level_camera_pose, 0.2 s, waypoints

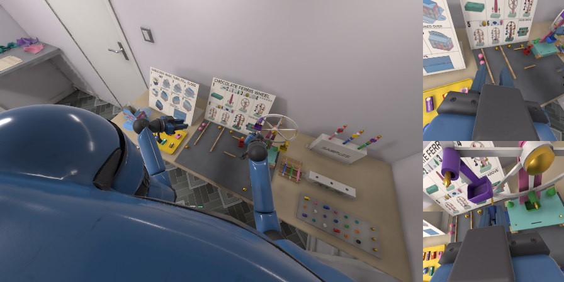R 233 636 447, 21 57 79, 85 30 -44, 15. L -156 606 509, 67 53 51, 61 0 -79, 33. Base. Camera 823, 0 84 55, 100 0 0
R558659362521557579585530456015 L461651377567553551561500421033 B500500500

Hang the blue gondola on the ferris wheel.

R562659368521558579585530456010
